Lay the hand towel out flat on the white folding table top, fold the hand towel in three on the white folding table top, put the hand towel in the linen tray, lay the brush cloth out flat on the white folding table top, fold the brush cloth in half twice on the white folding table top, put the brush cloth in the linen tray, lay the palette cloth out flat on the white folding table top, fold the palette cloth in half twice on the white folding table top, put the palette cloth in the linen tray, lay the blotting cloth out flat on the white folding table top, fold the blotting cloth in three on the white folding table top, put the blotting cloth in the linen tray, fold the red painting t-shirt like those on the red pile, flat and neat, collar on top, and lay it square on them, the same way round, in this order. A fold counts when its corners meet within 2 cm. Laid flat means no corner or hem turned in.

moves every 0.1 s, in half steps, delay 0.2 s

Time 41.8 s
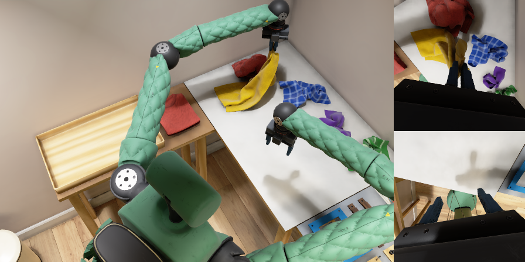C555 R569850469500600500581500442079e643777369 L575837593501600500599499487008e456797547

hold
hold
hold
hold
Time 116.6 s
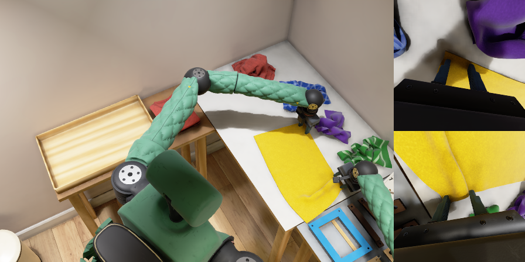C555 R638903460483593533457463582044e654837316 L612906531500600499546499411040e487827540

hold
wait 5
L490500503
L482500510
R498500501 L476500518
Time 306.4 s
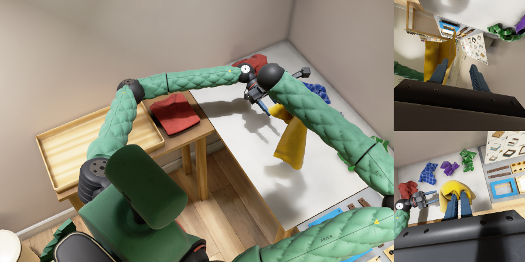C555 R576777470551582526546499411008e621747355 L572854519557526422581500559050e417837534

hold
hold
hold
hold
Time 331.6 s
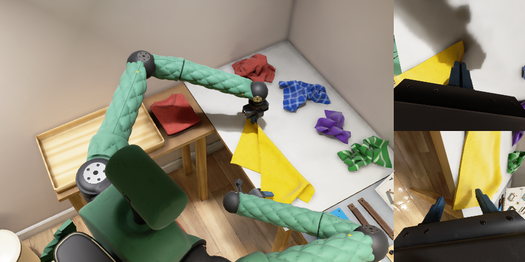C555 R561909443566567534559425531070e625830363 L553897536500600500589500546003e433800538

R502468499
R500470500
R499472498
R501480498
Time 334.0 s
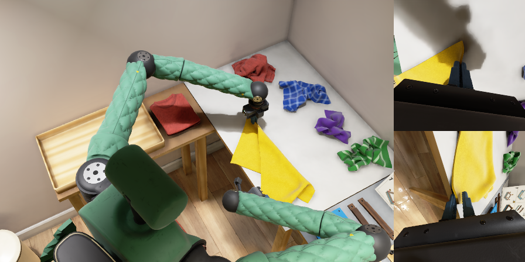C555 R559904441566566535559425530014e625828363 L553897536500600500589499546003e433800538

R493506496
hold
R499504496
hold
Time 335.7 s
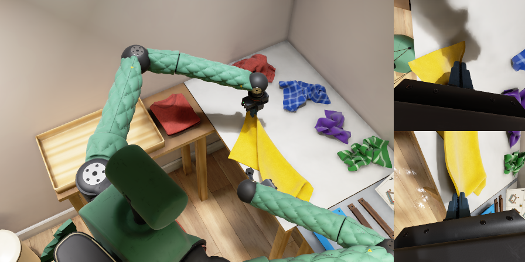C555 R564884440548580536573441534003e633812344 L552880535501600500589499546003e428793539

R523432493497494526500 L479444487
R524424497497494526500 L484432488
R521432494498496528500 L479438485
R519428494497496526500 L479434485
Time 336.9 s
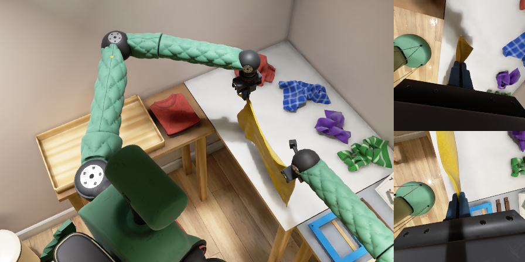C555 R578840436497595533589487544003e634789304 L539839526501600501589499546003e413774538

R511456497500498513500e498490492 L482456489
R503482497 L492482494
hold
hold
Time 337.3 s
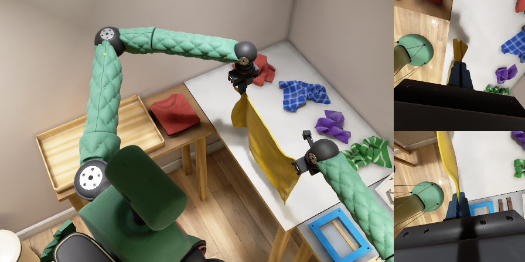C555 R581827435485594531589499546003e633786300 L535826523501600501589499546003e409768537

hold
hold
R493498498 L495494497
hold
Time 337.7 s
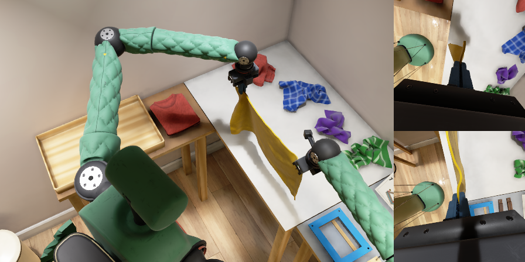C555 R581827435484594531589499546003e633786299 L535826523500600500589500546003e409768537

R496496499498500501500
hold
hold
hold
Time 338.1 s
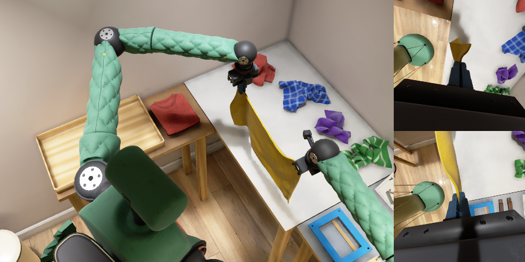C555 R581827435484594531589500546003e633786300 L535826523500600500589499546003e409768537

hold
hold
R498498494
R502498491
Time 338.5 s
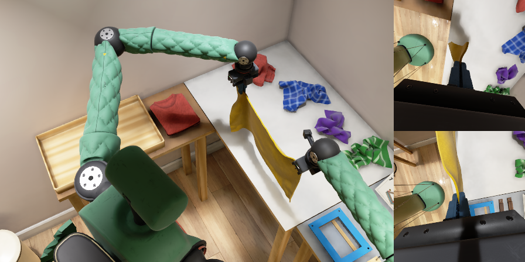C555 R581827435484594530589500546003e633786300 L535826523500600500589500546003e409768537

R503496489
R503496489
R502496491
R503496491
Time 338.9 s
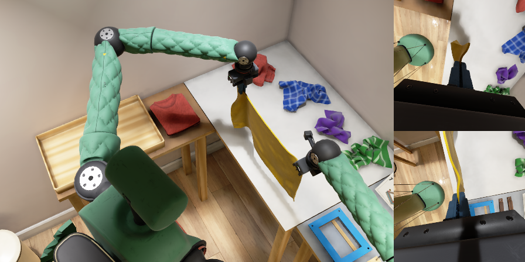C555 R581827433484594530589500546003e632786298 L535826523500600500589500546003e409768537

R503498489
R503498489
R505496488
R496498499
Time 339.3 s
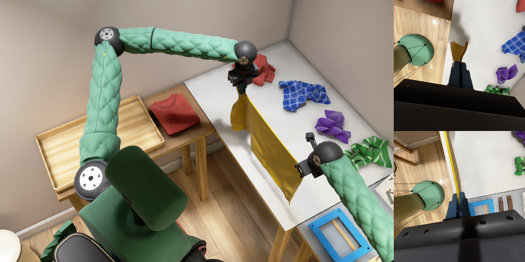C555 R582827432484594530589500546003e632786296 L535826523500600500589500546003e409768537

R493498504
L496498501
hold
hold
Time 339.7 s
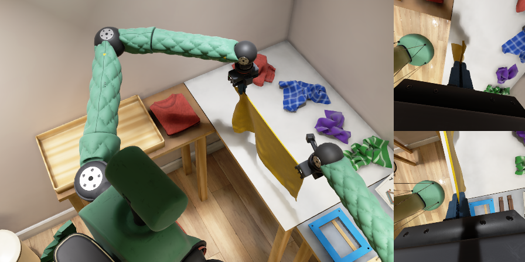C555 R583827431484594530589500546003e632787295 L535826523500600500589500546003e409768537

hold
hold
hold
hold
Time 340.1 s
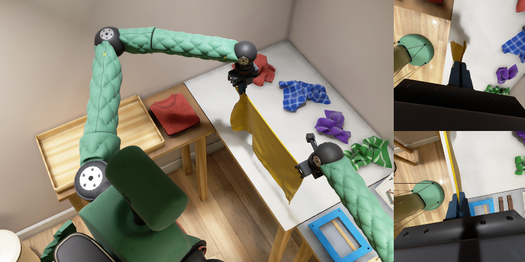C555 R583827431484594530589500546003e632787295 L535826523500600500589500546003e409768537

hold
hold
hold
hold
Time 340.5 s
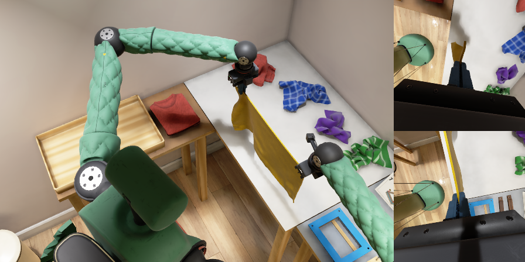C555 R583827431484594530589500546003e632787295 L535826523500600500589500546003e409768537

hold
hold
hold
hold
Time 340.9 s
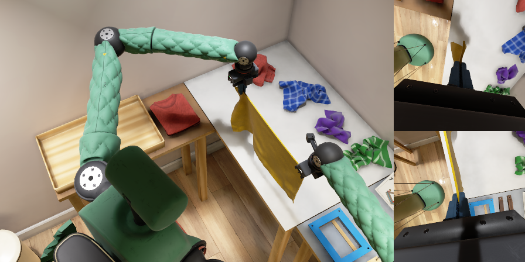C555 R583827431484594530589500546003e632787295 L535826523500600500589500546003e409768537

hold
hold
hold
hold
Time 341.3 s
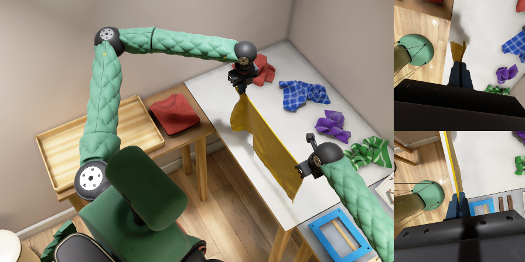C555 R583827431484594530589500546003e632787295 L535826523500600500589500546003e409768537

hold
hold
hold
hold
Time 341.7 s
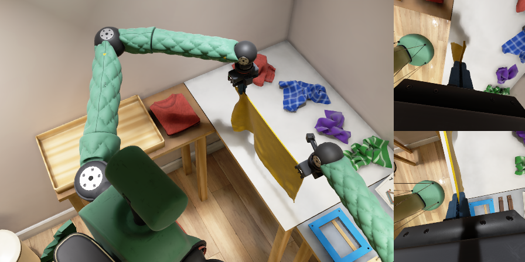C555 R583827431484594530589500546003e632787295 L535826523500600500589500546003e409768537

hold
hold
hold
hold
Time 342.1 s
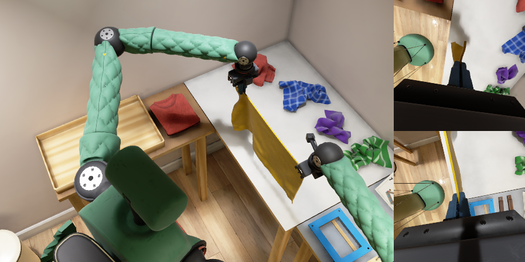C555 R583827431484594530589500546003e632787295 L535826523500600500589500546003e409768537

hold
hold
hold
hold
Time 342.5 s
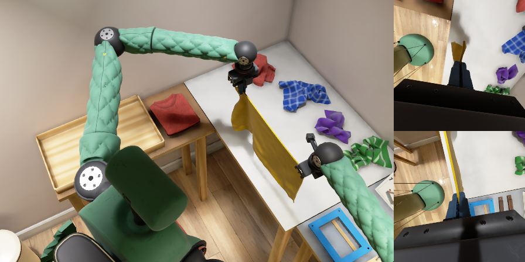C555 R583827431484594530589500546003e632787295 L535826523500600500589500546003e409768537

hold
hold
hold
R470502484 L471506481
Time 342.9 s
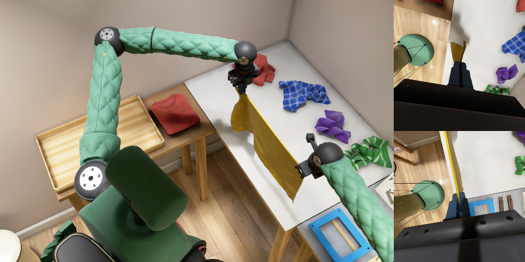C555 R583827431484594530589500546003e632787295 L535826523500600500589500546003e409768537

R440510468498500499500 L443514463
R423514459 L425518454
R425514460498500499500e502500508 L426518455e452514500
R434518461496500499500 L433524459
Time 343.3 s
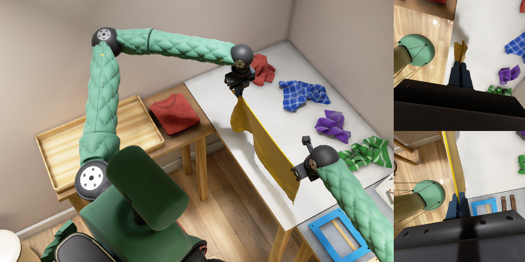C555 R577829428485594530589500546003e632787295 L530828519500600501589499546003e404769537

R443524465 L444530467
R454538472 L454542472
R462550478498500501500 L464550477
R475562487 L476562484e495526504
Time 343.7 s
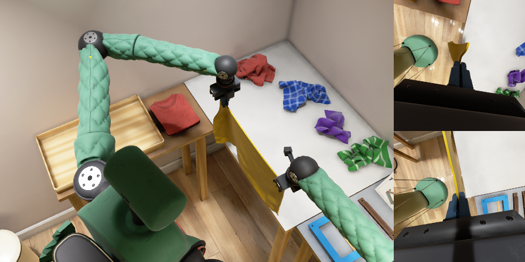C555 R563833420486595528589500546003e632787295 L516833511501600501589499546003e392772537

R487572491 L486572489
R494578493e502532506 L494580493
R496580495 L497584497e516538506
R497584497 L498586499
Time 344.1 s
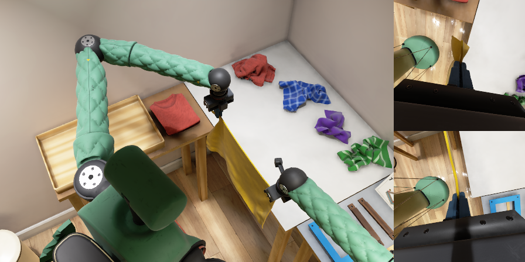C555 R558846417486595527589500546003e632793295 L511847508500600500589500546003e389778537

R500582500 L502578501
R503578503499500498500 L502576501
R507574504e501530518 L506572505e527530506
R514564506495500497500 L512564507
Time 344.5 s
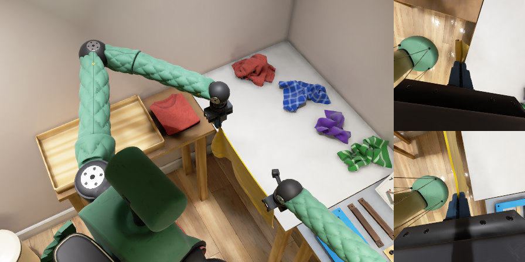C555 R558864417486595527589500546003e633801296 L511865508500600500589500546003e391786538

R519554509494500495500 L517554509
R524548511493500496500 L522548512
R529540514493500498500 L528540517500500500500
R535530519490500503500 L537530518497500505500
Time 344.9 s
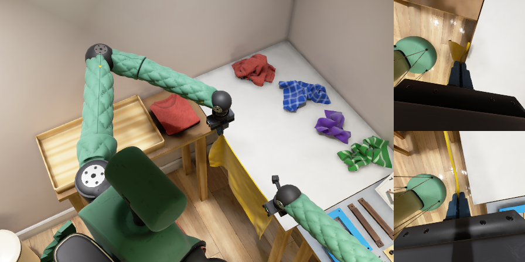C555 R560879419487596525589500546003e633806299 L513879509500600500589500546003e395791539

R542526523490500509500 L544522520495500512500
R547518524487500512500 L548516521492500515500e587508503
R549512523488500514500 L549514523492500515500
R547508525488500514500 L549510525492500515500
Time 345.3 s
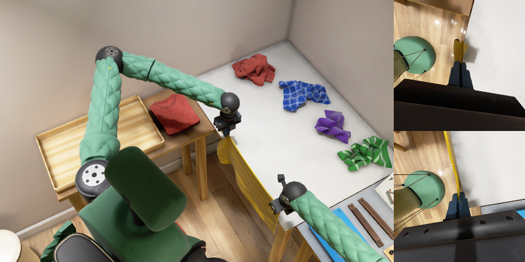C555 R568887423485597519589505546003e633809303 L521887513496600498589504546003e406795540

R549512525488500514500 L547512524493500517500
R550506527489498514500 L552506526493500517500
R550508527489500514500 L552506526492500515500
R550510527488500514500 L552508526492500515500
